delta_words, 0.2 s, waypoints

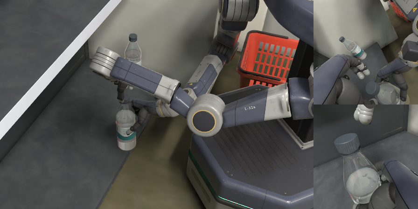R -66 1104 1011, -65 64 -41, -52 2 85, 54, tips 16 13 124, 21 81 125, 3 84 125, -13 81 121, -28 79 109. L -63 957 1015, 0 100 0, -27 0 -96, 51, tips 15 -14 124, 24 -80 125, 6 -80 125, -10 -40 66, -22 -39 60. Camera 1224, 3 70 71, 100 -4 0

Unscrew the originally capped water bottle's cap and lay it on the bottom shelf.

R up 1 away 1 close 15t502539489i500478496m501488497r501495500l500500500 L down 1 away 1 tipaway 0t500499500i500500500m501500500r500500500l500500500
